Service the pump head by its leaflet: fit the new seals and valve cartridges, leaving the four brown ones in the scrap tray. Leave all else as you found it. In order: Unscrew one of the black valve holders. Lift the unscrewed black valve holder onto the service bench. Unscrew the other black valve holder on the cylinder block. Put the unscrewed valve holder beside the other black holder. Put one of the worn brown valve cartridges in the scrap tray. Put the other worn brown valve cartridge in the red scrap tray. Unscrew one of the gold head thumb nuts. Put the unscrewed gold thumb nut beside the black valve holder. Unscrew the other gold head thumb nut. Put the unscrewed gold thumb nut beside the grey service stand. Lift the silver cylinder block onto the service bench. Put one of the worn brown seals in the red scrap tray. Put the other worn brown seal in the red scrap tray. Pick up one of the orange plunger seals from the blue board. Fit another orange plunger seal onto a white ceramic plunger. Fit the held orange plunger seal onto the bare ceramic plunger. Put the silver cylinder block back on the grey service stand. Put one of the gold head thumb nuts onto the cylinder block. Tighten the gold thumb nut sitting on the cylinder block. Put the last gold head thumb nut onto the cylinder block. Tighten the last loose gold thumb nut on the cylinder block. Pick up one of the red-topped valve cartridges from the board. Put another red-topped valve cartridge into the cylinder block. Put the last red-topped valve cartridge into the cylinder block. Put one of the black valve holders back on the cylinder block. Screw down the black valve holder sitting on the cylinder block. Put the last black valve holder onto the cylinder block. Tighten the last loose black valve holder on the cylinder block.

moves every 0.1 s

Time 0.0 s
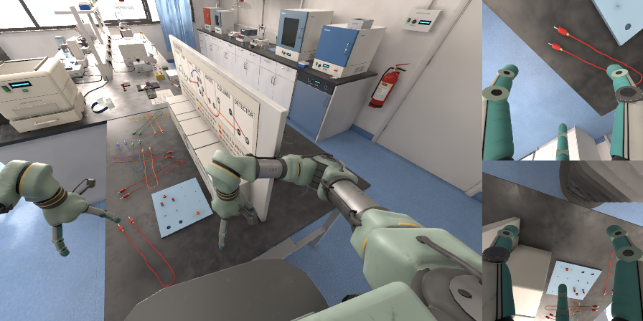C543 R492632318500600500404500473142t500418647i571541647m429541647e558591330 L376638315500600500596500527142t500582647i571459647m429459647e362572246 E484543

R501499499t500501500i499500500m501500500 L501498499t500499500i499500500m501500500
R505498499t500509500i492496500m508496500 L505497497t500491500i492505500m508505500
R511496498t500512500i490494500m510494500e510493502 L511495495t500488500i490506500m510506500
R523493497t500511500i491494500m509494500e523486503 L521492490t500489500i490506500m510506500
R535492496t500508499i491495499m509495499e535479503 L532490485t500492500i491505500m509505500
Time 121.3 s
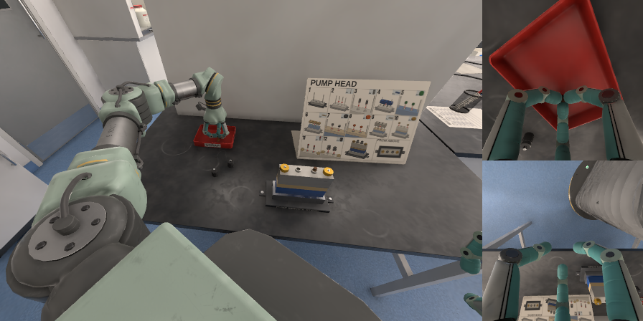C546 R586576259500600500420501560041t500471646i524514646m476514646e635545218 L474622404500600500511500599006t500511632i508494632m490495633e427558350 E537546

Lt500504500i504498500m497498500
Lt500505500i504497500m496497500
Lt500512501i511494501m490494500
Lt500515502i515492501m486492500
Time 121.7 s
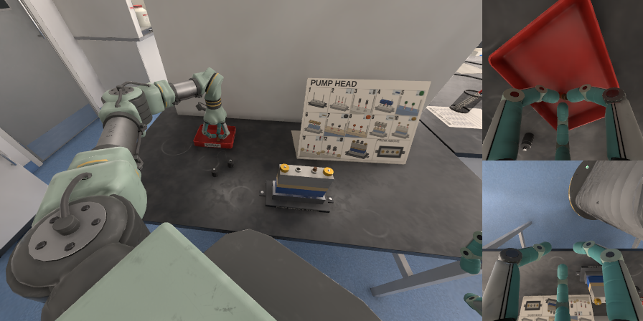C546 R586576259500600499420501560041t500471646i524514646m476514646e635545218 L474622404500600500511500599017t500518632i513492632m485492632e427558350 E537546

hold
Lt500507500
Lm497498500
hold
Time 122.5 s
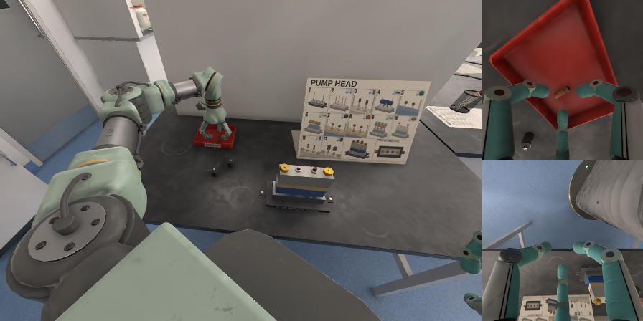C546 R586576259500600500420501560041t500471646i524514646m476514646e635545218 L474622404500600500511500599045t500531633i526485633m474485633e427557350 E537546

L501489498
L500485498
L499481498
L499479498
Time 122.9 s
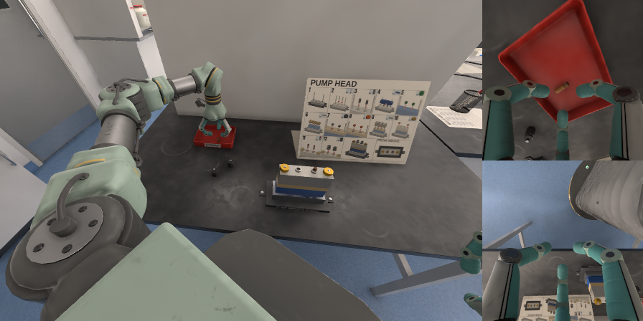C546 R586576259500600500420501560041t500471646i524514646m476514646e635545218 L474617404500600500511500599045t500531633i526485633m474485633e427556350 E537546

L499480498
L500486498
hold
L500496499
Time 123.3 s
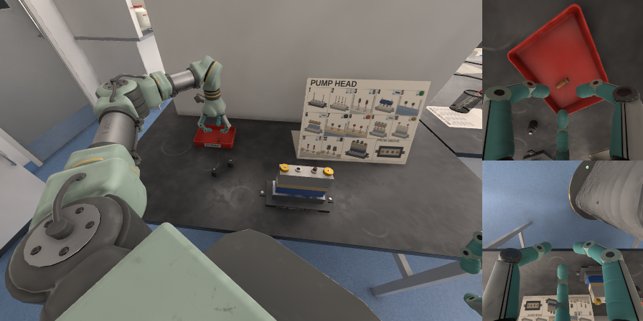C546 R586576259500600500420501560041t500471646i524514646m476514646e635545218 L474613403500600500511500599045t500531633i526485633m474485633e427554350 E537546

hold
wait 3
L501497498
L502491497
L506485494
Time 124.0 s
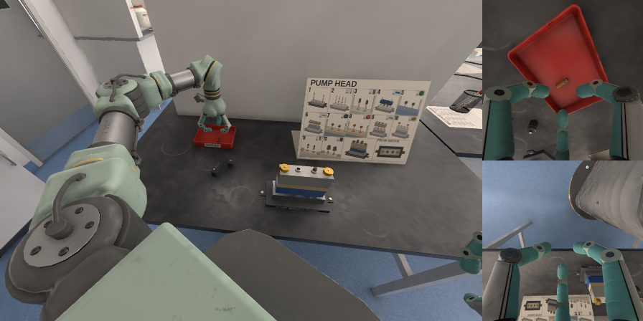C546 R586576259500600500420501560041t500471646i524514646m476514646e635545218 L474613403500600500511500599045t500531633i526485633m474485633e427553350 E537546

L515482485
L527482473
L539482460
L549482451
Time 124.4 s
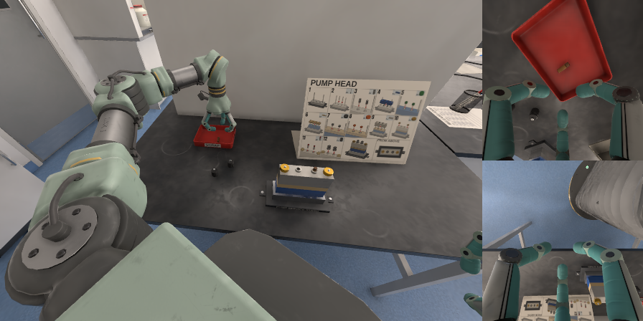C546 R586576259500600499420501560041t500471646i524514646m476514646e635545218 L481608397500600500511500599045t500531633i526485633m474485633e428551350 E537546

L555481445
L558479442
L559477441
L560477440
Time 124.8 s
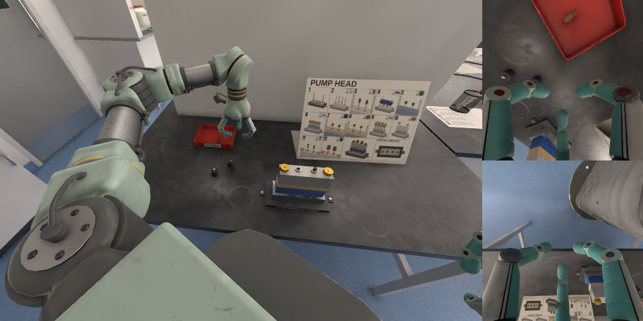C546 R586576259500600499420501560041t500471646i524514646m476514646e635545218 L499602379500600501511499599045t500531633i526485633m474485633e434549352 E537546

L560476440
L561476441
L560476441
L560477441
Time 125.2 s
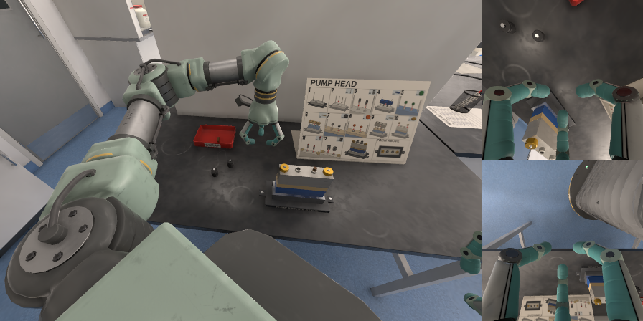C546 R586576259500600499420501560041t500471646i524514646m476514646e635545218 L519594361500600501511499599045t500531633i526485633m474485633e449546355 E537546

L560478442
L560479443
L559480444
L557483446
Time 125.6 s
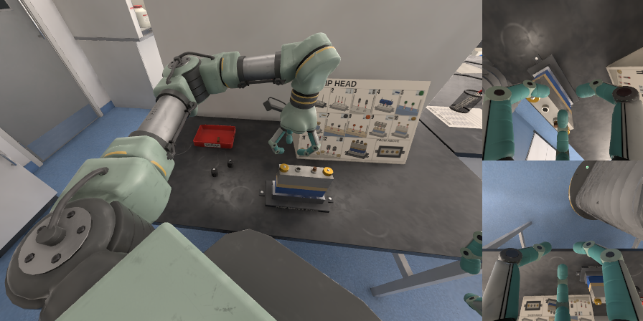C546 R586576259500600500420500560041t500471646i524514646m476514646e635545218 L538588343499600500511500599045t500531633i526485633m474485633e470542354 E537546

L546493455
L533505466e541510491
L518514480
L507517490
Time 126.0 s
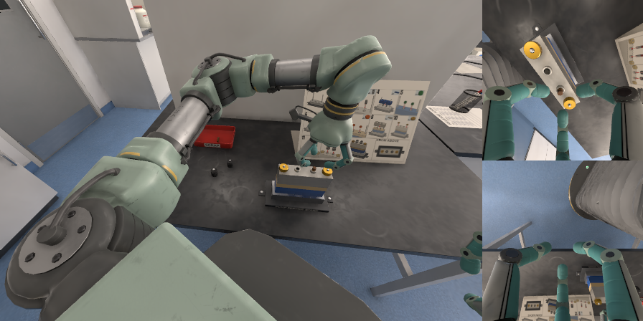C546 R586576259500600500420500560041t500471646i524514646m476514646e635545218 L551588331499600500511500599045t500531633i526485633m474485633e485543352 E537546

L501513497
hold
hold
hold
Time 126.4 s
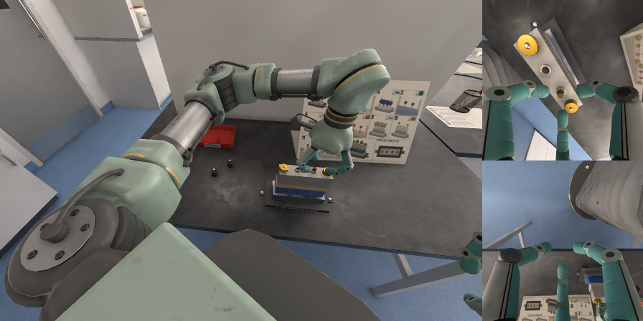C546 R586576259500600500420500560041t500471646i524514646m476514646e635545218 L552591330500600500511500599045t500531633i526485633m474485633e486546351 E537546

hold
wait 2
L497499500
L497499501
hold
